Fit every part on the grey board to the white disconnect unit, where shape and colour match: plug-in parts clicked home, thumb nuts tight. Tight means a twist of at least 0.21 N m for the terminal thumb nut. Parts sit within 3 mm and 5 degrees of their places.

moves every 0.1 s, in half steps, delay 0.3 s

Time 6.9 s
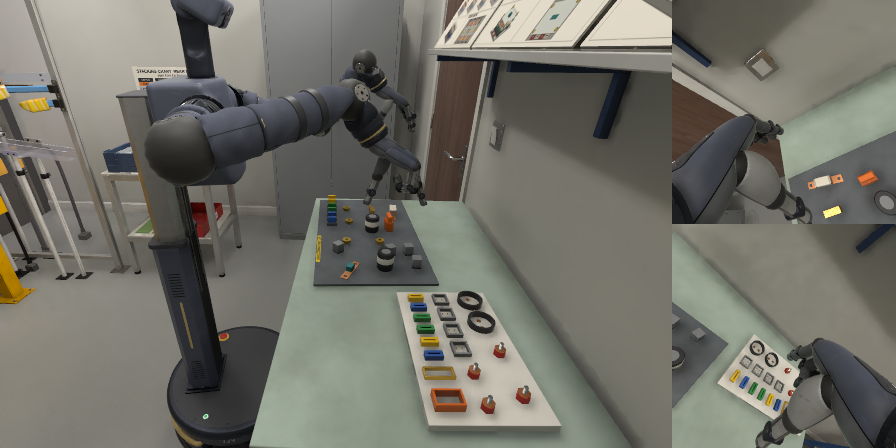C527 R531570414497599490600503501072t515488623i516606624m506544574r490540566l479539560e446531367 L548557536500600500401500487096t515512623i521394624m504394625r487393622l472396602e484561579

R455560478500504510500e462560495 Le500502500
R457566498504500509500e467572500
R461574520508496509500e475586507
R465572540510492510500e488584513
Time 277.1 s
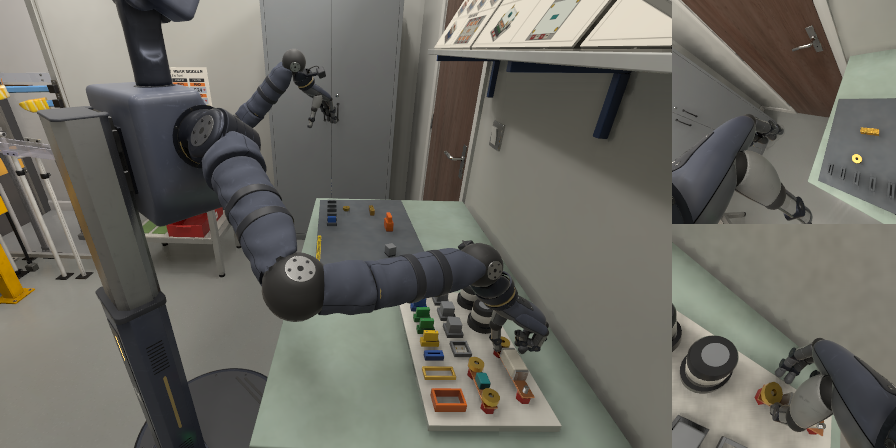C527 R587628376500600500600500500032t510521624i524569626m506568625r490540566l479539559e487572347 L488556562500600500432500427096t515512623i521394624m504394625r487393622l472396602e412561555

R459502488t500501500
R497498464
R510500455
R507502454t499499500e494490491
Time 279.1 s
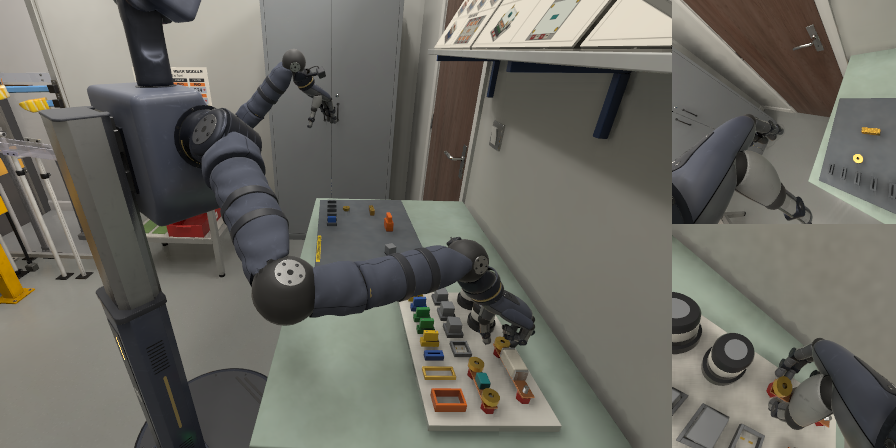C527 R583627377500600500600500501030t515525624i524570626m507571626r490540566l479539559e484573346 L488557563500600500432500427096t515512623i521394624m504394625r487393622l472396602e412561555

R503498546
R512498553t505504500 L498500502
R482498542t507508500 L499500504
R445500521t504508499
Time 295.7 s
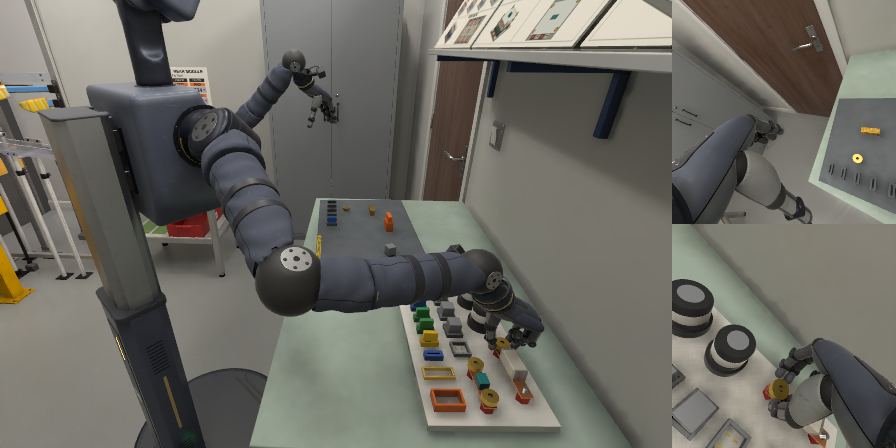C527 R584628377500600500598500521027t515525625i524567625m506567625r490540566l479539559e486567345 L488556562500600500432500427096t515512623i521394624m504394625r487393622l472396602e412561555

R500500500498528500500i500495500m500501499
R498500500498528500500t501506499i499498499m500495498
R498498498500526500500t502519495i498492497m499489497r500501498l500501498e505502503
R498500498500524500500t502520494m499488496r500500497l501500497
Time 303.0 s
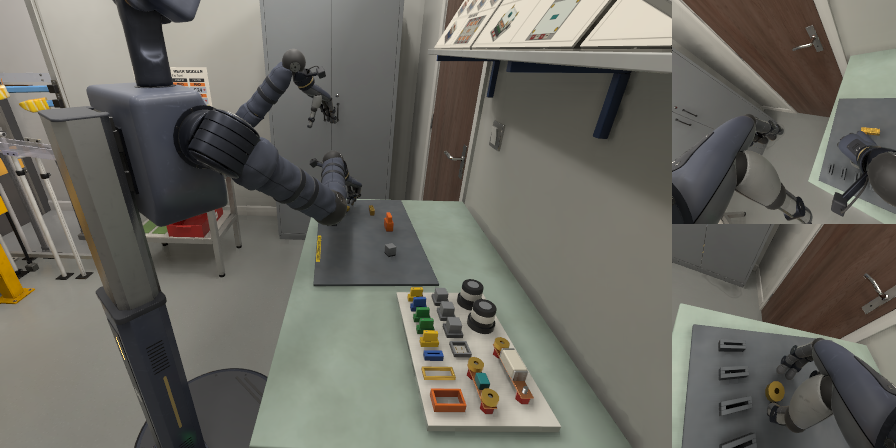C527 R510632557500600500559500581040t515520624i524574625m506575625r490540566l478539559e496591456 L488556562500600500432500427096t515512623i521394624m504394625r487393622l472396602e412561555

hold
hold
hold
Rt500504500i500497500m500496500
Rt500505500i500496500
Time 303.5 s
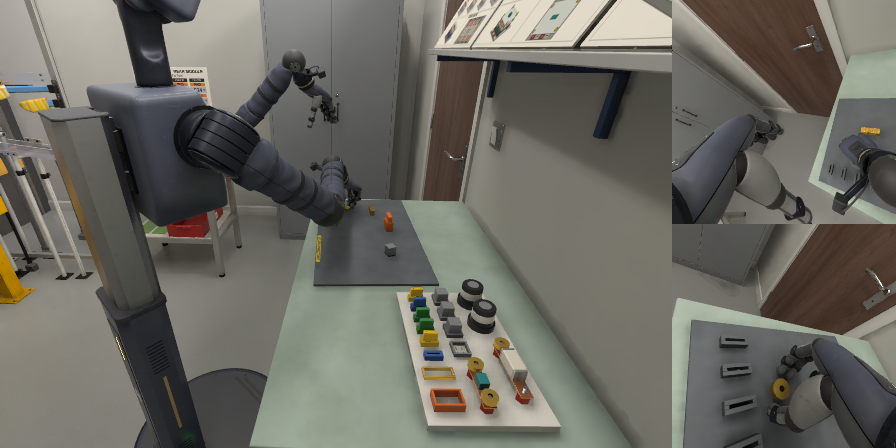C527 R510635556500600500560500580040t515520624i524574625m506575625r490540566l478539559e495592456 L488556562500600500432500427096t515512623i521394624m504394625r487393622l472396602e412561555

Rt500505500m500496500
Rt500504500i500496500m500496500
Rt500504500i500496500m500496500
Rt500504500m500496500
Rt500504500i500496500m500496500
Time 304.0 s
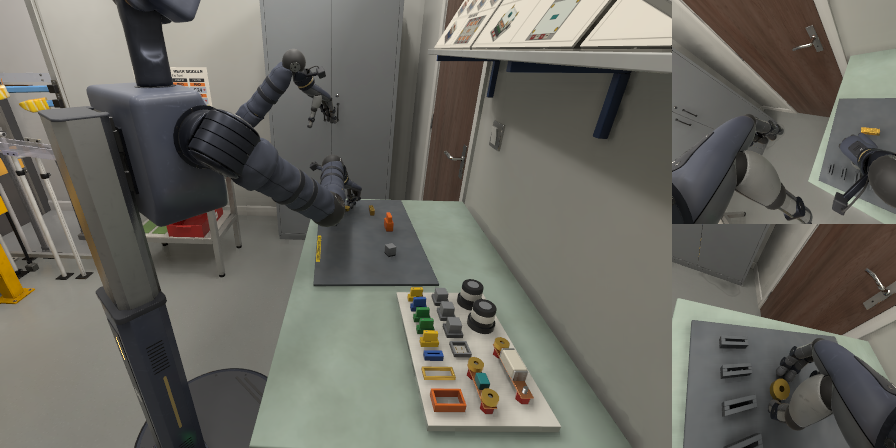C527 R510635556500600500560500580032t515524624i524571625m506571625r490540566l478539559e495592456 L488556562500600500432500427096t515512623i521394624m504394625r487393622l472396602e412561555

Rt500505500i500496500m500496500
Rt500499500m500501500
Ri500496500m500501500
Rt500504499i500499500m500498499
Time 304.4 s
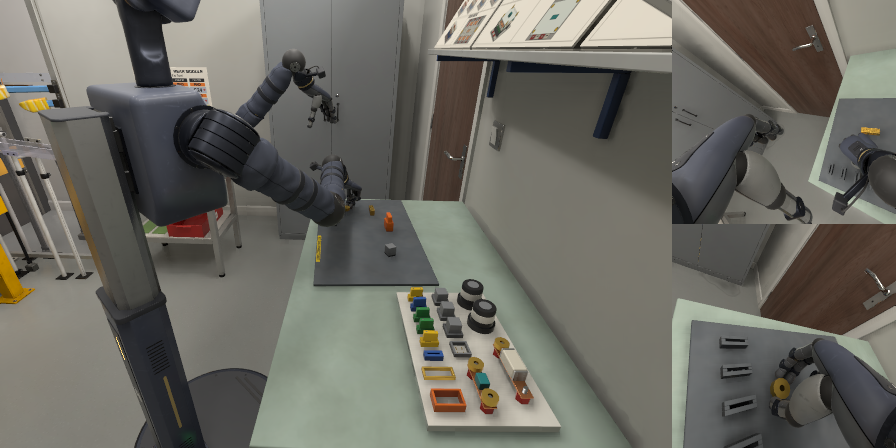C527 R510635556500600500560500580023t515528625i524567625m506566625r490540566l478539559e495592456 L488556562500600500432500427096t515512623i521394624m504394625r487393622l472396602e412561555

Rt501510498i499498499m500495499r500500498l501500499
Rt501509498r500500497l501500497
R500496500
R500480500i500497499r500500497
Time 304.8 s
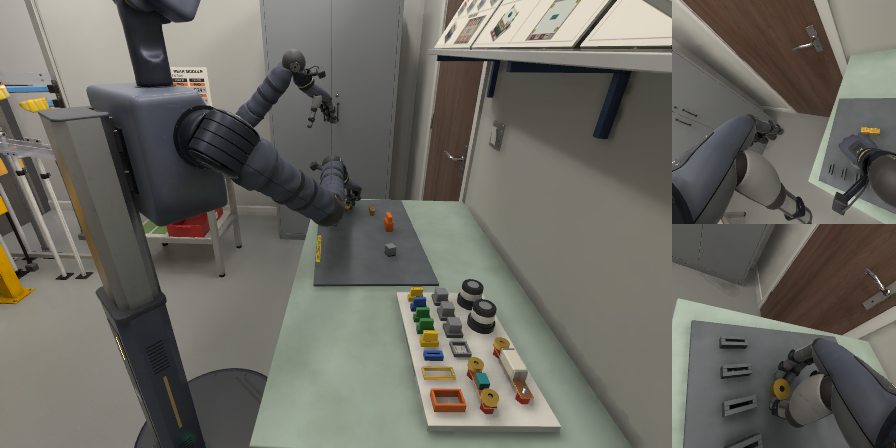C527 R510635556500600500560500580022t515528625i524564625m506566625r490540566l478539559e495592456 L488556562500600500432500427096t515512623i521394624m504394625r487393622l472396602e412561555

R500460500t500508498i500496499m500495498r500500497l500500498
R500452500l500500498
R500458500r500500497l500501498
R500476500
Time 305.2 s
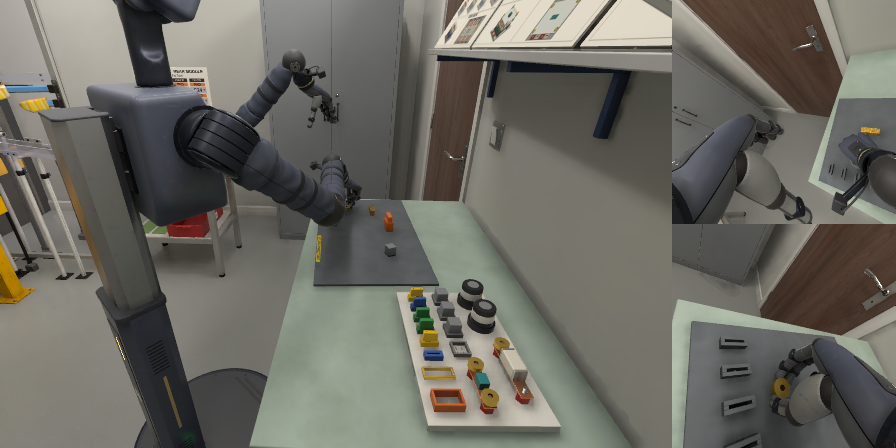C527 R510632556500600500560500580020t515530624i524564625m506566625r490540562l479539556e496591456 L488557562500600500432500427096t515512623i521394624m504394625r487393622l472396602e412561555

R500492500r500501498l500501498
Rr500501498l500501498
hold
R501500496t500509498m500495498r499501498l500501498
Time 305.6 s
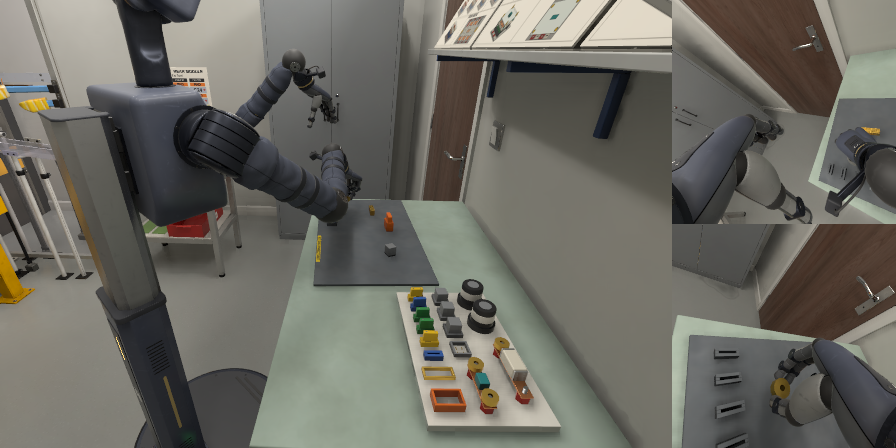C527 R510625557500600500560500580020t515529624i524564625m506565625r490540559l479540554e497589457 L488556562500600500432500427096t515512623i521394624m504394625r487393622l472396602e412561555

R509498474500504500500
R519496449500508500500r499501499
R528492423500510500500i499496499m499494498r500502499e530516437
R532492406500512500500t500510497e535516420
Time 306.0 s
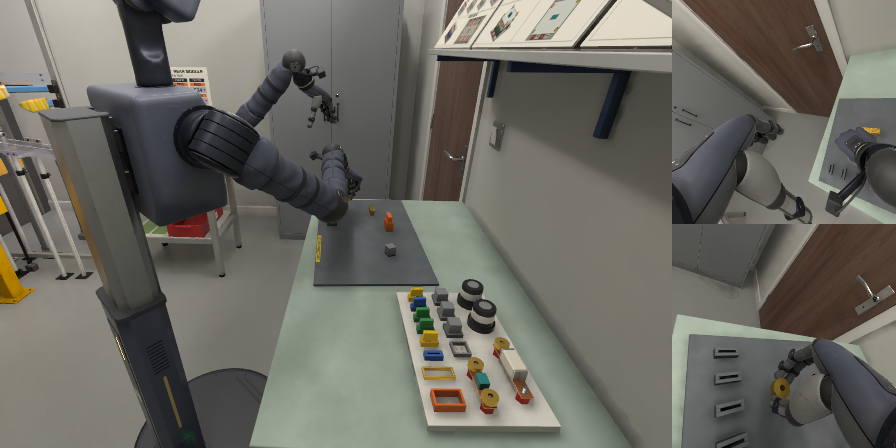C527 R510625556500600500560500580020t515529624i524564625m507565625r490541557l478541551e497590456 L488557562500600500432500427096t515512623i521394624m504394625r487393622l472396602e412561555

R535494399498512500500t500511497
R535494399498512500500m500494498
R535492399500514500500
R535492399498514502500
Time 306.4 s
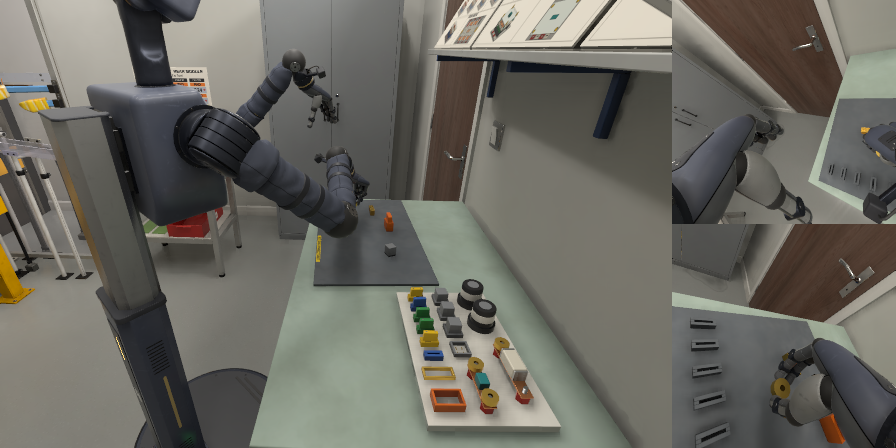C527 R517624538501600500567499575020t515530624i523564625m506565625r490543556l478542551e503593443 L488556562500600500432500427096t515512623i521394624m504394625r487393622l472396602e412561555

R535492399498512502500
R537494399498512500500
R537494399498514500500e516484407
R535492399500514500500
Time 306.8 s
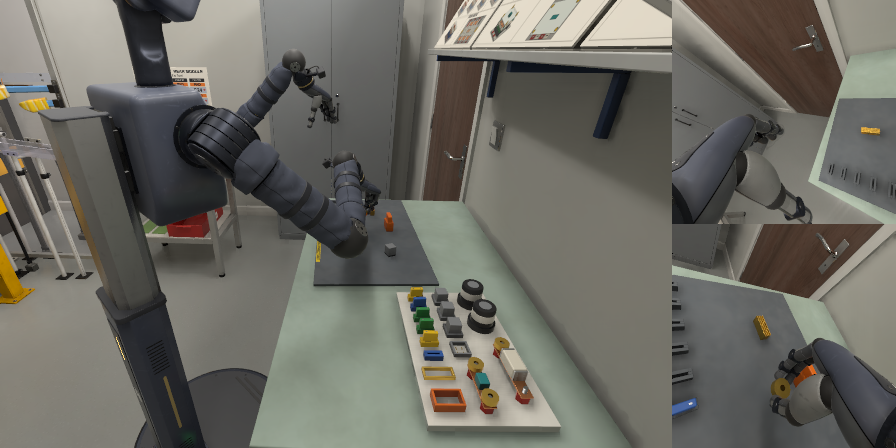C527 R525622516500600500574500567019t515530624i523564625m506565625r490543556l478542551e508596423 L488557562500600500432500427096t515512623i521394624m504394625r487393622l472396602e412561555

R535492399500512500500
R535492399498512500500
R536492401498514500500
R536494401500514500500
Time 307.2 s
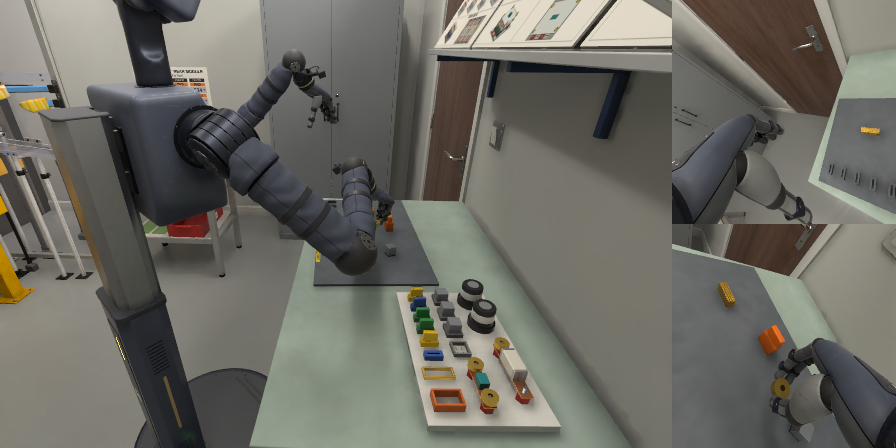C527 R534621491500600500581500559019t515530624i523564625m506565625r490543556l478542551e511591397 L488557562500600500432500427096t515512623i521394624m504394625r487393622l472396602e412561555

R535494399500514500500t499510497
R535492399498512500500
R537492399498512500500e497400411
R536492403500514500500
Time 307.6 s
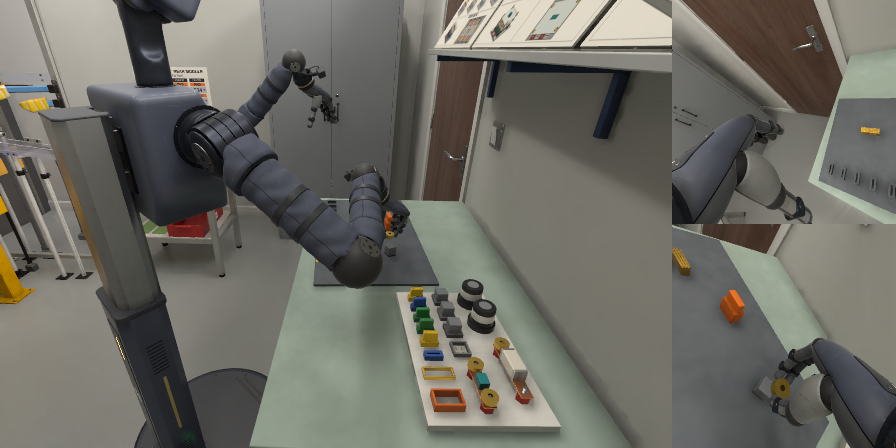C527 R541619471500600500586500551019t515530624i523564625m506565625r490543556l478542551e510584381 L488557562500600500432500427096t515512623i521394624m504394625r487393622l472396602e412561555

R528494423500510500500
R519494443498508500500e513370475
R517496454498506500500e528330509
R516496458500506500500e522336526
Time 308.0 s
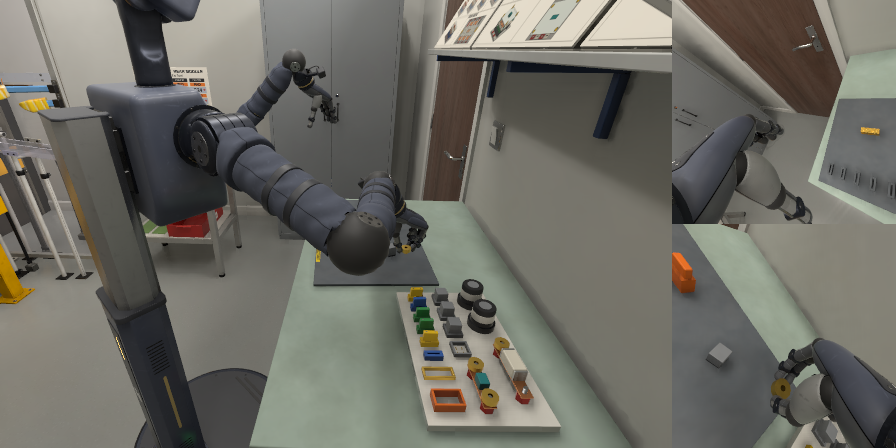C527 R548618450500600500590500543019t514530624i523563625m506565625r490543556l478542551e509563362 L488556562500600500432500427096t515512623i521394624m504394625r487393622l472396602e412561555

R521494441500508500500e503362528
R532490414500512500500
R537490397498514500500
R534492393498514500500
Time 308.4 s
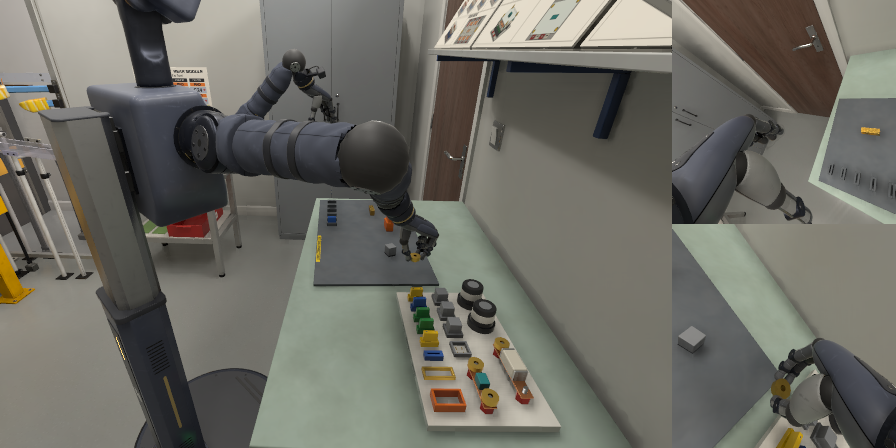C527 R553617437500600500593500538019t514530624i523563625m506565625r490543556l478542551e513524363 L488557563500600500432500427096t515512623i521394624m504394625r487393622l472396602e412561555

R535492397500512500500m500493497
R537492401500512500500
R536492401498514500500
R535492399498514500500
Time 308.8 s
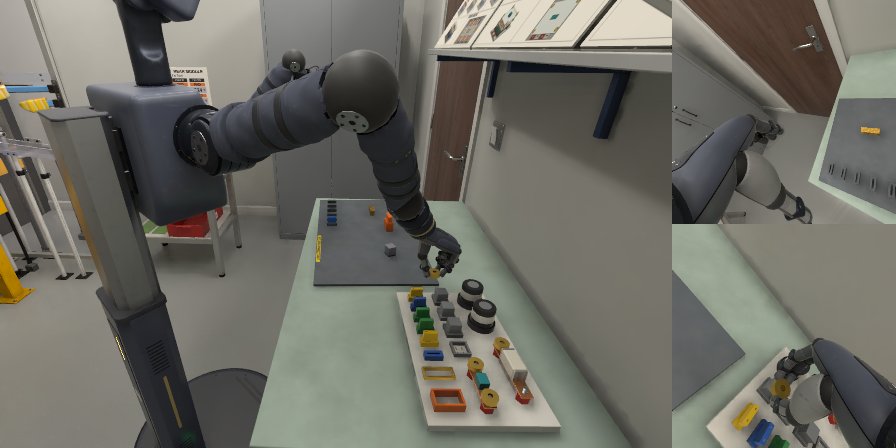C527 R560615417500600499596500529019t514530624i523563625m506565625r490543556l478542551e508510363 L488556562500600500432500427096t515512623i521394624m504394625r487393622l472396602e411561555

R535492399500514498500
R535494399500514498500
R535492399498512500500
R535492399498512500500
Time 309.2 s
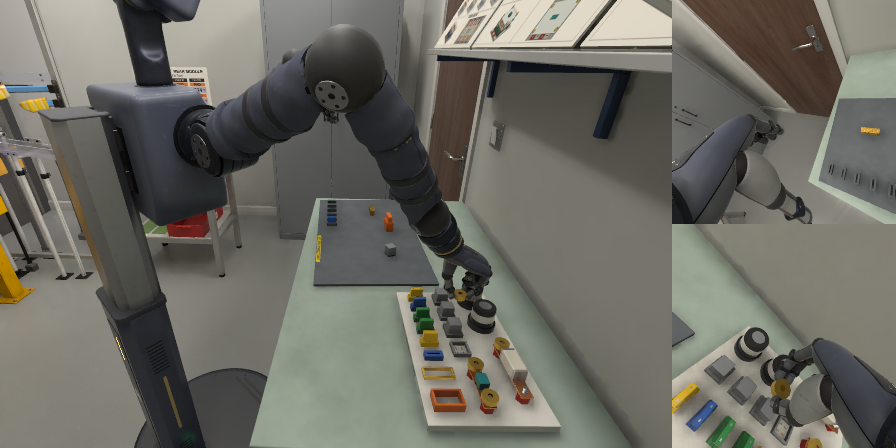C527 R568614395500600499598500519019t514530624i523563625m506565625r490543556l478542551e503504361 L488557562500600500432500427096t515512623i521394624m504394625r487393622l472396602e412561555

R536496403498514500500
R536500403500514500500
R533514408500512498500
R528534417500510498500
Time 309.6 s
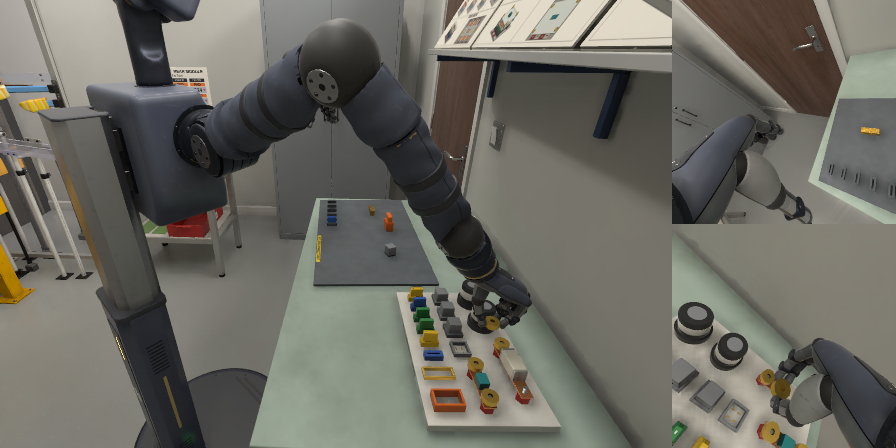C527 R576612373500600499600500510019t514530624i523563625m506565625r490543556l478542551e502503361 L488556562500600500432500427096t515512623i521394624m504394625r487393622l472396602e412561555

R519546443498508500500
R511550471
R504534491
R500512500
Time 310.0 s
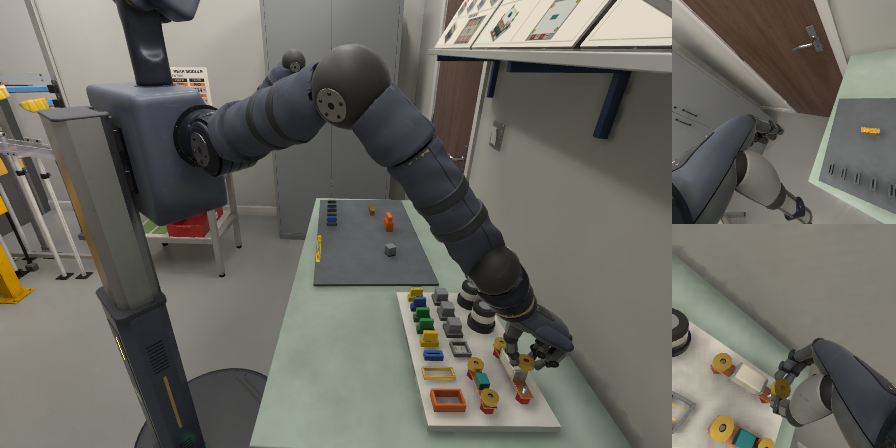C527 R583617354500600499600500501019t514530624i523563625m506565625r490543556l478542551e505509360 L488556562500600500432500427096t515512623i521394624m504394625r487393622l472396602e412561555

hold
hold
hold
hold
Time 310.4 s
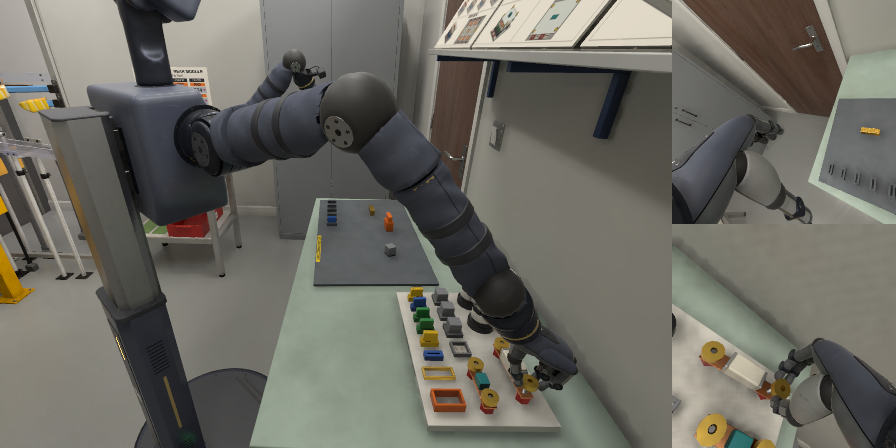C527 R584623352499600498600501500019t514530624i523563625m506565625r490543556l478542551e507516359 L488557562500600500432500427096t515512623i521394624m504394625r487393622l472396602e412561555

R502500500502500500500
R500498500e503498505
Re506494511
hold
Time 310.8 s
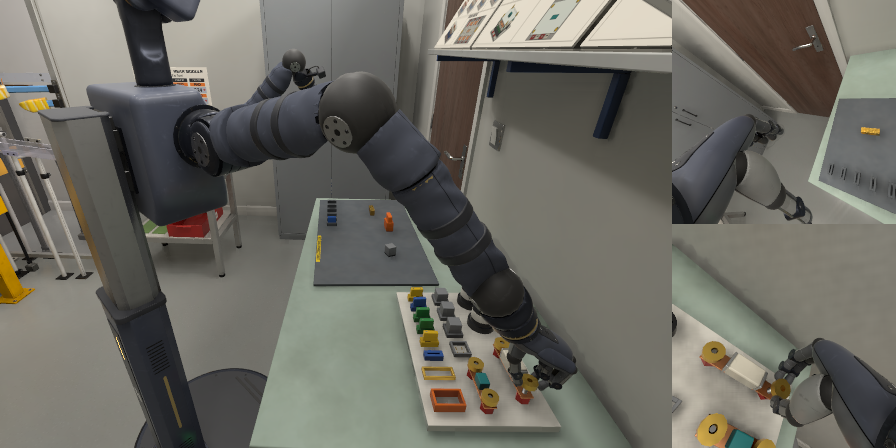C527 R584623352500600499600500500019t514530624i523563625m506565625r490543556l478542551e507516359 L488556562500600500432500427096t515512623i521394624m504394625r487393622l472396602e412561555

Re508496511
Re514494520
Re517494523
Re517494525
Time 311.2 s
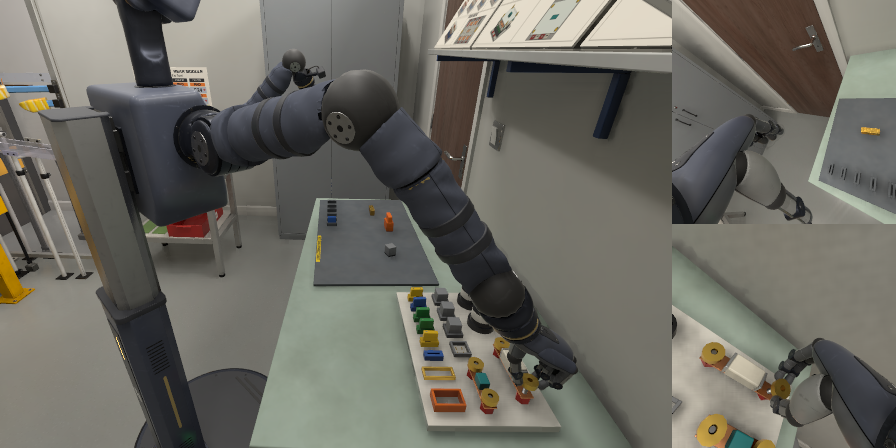C527 R584623352500600499600500500019t514530624i523563625m506565625r490543556l478542551e508515360 L488556562500600500432500427096t515512623i521394624m504394625r487393622l472396602e412561555

Re520494529
Re523494534
Re524496538
Re527500544
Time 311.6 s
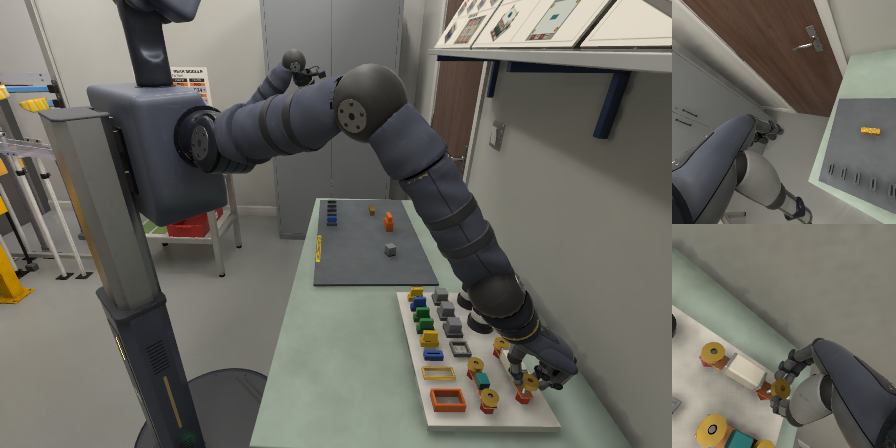C527 R584623352500600499600500500019t514530624i523563625m506565625r490543556l478542551e511514365 L488556562500600500432500427096t515512623i521394624m504394625r487393622l472396602e412561555

Re529502551
Re530504557
Re532514557
Re530518559
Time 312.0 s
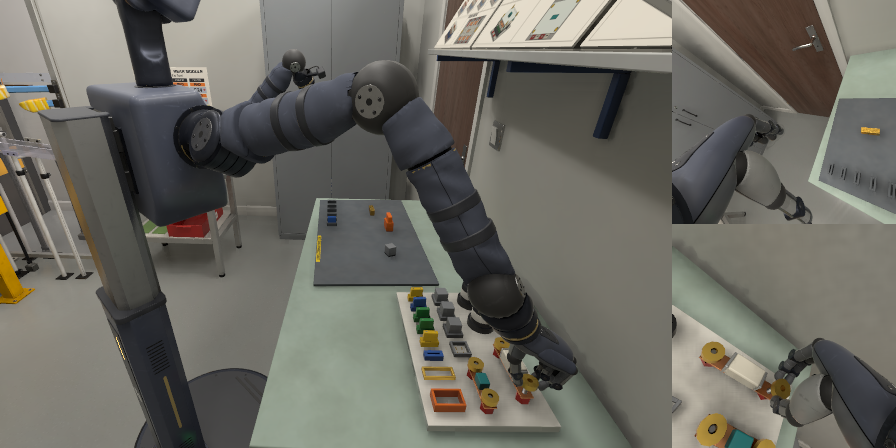C527 R584623352500600499600500500019t514530624i523563625m506565625r490543556l478542551e517513373 L488556562500600500432500427096t515512623i521394624m504394625r487393622l472396602e412561555

Re528524560
Re524526560
Re524536558
Re517530544
